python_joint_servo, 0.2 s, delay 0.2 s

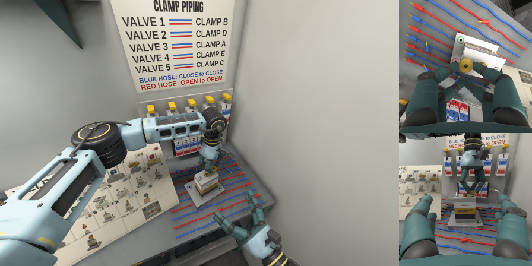R joints -38 37 -22 134 10 10 92, 357 -65 1011, 77 64 7, 64 -77 0, 112, tips 19 -66 131, 19 66 131, -19 66 131, -19 -66 131. L joints 88 16 -91 78 -91 89 -151, 508 29 1007, 0 1 -100, -84 55 1, 20, tips 18 18 131, 19 -18 131, -19 -8 131, -19 3 131. Torso joints 759. Base. Camera 138 13 1471, 77 12 -62, 16 -99 0
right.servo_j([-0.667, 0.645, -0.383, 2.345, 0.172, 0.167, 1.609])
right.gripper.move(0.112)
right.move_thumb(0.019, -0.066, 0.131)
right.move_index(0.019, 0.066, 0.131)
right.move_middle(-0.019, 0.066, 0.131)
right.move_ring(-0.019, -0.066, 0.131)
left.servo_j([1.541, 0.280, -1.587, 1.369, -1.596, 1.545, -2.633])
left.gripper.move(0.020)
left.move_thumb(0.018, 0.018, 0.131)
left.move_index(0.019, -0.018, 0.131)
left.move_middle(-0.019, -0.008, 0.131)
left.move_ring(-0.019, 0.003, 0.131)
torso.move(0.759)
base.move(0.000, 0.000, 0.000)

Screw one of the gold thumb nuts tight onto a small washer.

right.servo_j([-0.669, 0.646, -0.382, 2.347, 0.171, 0.167, 1.608])
left.servo_j([1.543, 0.283, -1.585, 1.376, -1.594, 1.548, -2.635])
left.move_thumb(0.018, 0.020, 0.131)
left.move_ring(-0.019, 0.005, 0.131)
